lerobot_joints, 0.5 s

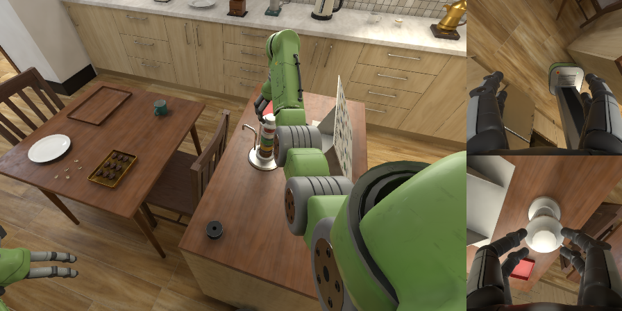R joints 27 52 15 48 116 153 14, 611 -467 241, 0 0 -100, 27 96 0, 53, tips 18 -34 146, 18 35 146, -18 35 146, -18 -36 146. L joints 18 -37 96 57 70 -159 141, 416 307 201, 0 0 -100, 0 -100 0, 126, tips 18 74 147, 18 -74 147, -18 -74 147, -18 74 147. Torso joints 831. Base. Head -28 50. Camera 102 -37 794, 57 -30 -77, -47 -88 0
{"right_j1.pos": 26.9, "right_j2.pos": 51.5, "right_j3.pos": 15.1, "right_j4.pos": 48.1, "right_j5.pos": 115.6, "right_j6.pos": 152.9, "right_j7.pos": 14.4, "right_grip.pos": 42, "right_thumb_x.pos": 18.4, "right_thumb_y.pos": -34.4, "right_thumb_z.pos": 146.1, "right_index_x.pos": 18.4, "right_index_y.pos": 34.6, "right_index_z.pos": 146.4, "right_middle_x.pos": -18.4, "right_middle_y.pos": 35.1, "right_middle_z.pos": 146.5, "right_ring_x.pos": -18.4, "right_ring_y.pos": -35.5, "right_ring_z.pos": 146.3, "left_j1.pos": 18.2, "left_j2.pos": -36.9, "left_j3.pos": 96.3, "left_j4.pos": 57.4, "left_j5.pos": 69.5, "left_j6.pos": -158.8, "left_j7.pos": 141.3, "left_grip.pos": 100, "left_thumb_x.pos": 18.4, "left_thumb_y.pos": 74.0, "left_thumb_z.pos": 146.6, "left_index_x.pos": 18.4, "left_index_y.pos": -74.1, "left_index_z.pos": 146.5, "left_middle_x.pos": -18.4, "left_middle_y.pos": -74.1, "left_middle_z.pos": 146.5, "left_ring_x.pos": -18.4, "left_ring_y.pos": 74.1, "left_ring_z.pos": 146.5, "t1.pos": 831.2, "forward.pos": 0.0, "left.pos": 0.0, "turn_left.pos": 0.0, "pan.pos": -28.0, "tilt.pos": 49.9}

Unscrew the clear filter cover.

{"right_j1.pos": 26.9, "right_j2.pos": 55.8, "right_j3.pos": 4.7, "right_j4.pos": 55.8, "right_j5.pos": 111.1, "right_j6.pos": 158.1, "right_j7.pos": 72.4, "right_grip.pos": 42, "right_thumb_x.pos": 18.4, "right_thumb_y.pos": -34.5, "right_thumb_z.pos": 146.1, "right_index_x.pos": 18.4, "right_index_y.pos": 34.8, "right_index_z.pos": 146.5, "right_middle_x.pos": -18.4, "right_middle_y.pos": 34.9, "right_middle_z.pos": 146.5, "right_ring_x.pos": -18.4, "right_ring_y.pos": -35.4, "right_ring_z.pos": 146.3, "left_j1.pos": 18.2, "left_j2.pos": -36.9, "left_j3.pos": 96.3, "left_j4.pos": 57.4, "left_j5.pos": 69.5, "left_j6.pos": -158.9, "left_j7.pos": 141.3, "left_grip.pos": 100, "left_thumb_x.pos": 18.4, "left_thumb_y.pos": 74.0, "left_thumb_z.pos": 146.6, "left_index_x.pos": 18.4, "left_index_y.pos": -74.1, "left_index_z.pos": 146.5, "left_middle_x.pos": -18.4, "left_middle_y.pos": -74.1, "left_middle_z.pos": 146.5, "left_ring_x.pos": -18.4, "left_ring_y.pos": 74.1, "left_ring_z.pos": 146.5, "t1.pos": 831.2, "forward.pos": -0.2, "left.pos": -0.1, "turn_left.pos": 0.0, "pan.pos": -27.9, "tilt.pos": 49.9}
